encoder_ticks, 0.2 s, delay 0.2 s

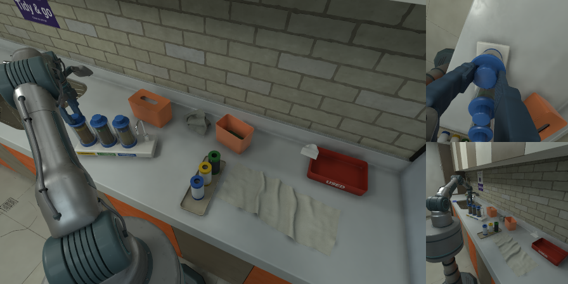R joints -62 60 55 0 64 131, 373 644 205, 0 0 -100, 93 36 0, 40. Torso joints 391. Base. Camera 49 -263 901, 56 33 -76, 53 -85 1
1343,2734,2679,2048,2779,3538,40,391,0,0,2048

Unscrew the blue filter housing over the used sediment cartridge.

1339,2739,2670,2046,2779,3334,31,391,0,0,2048
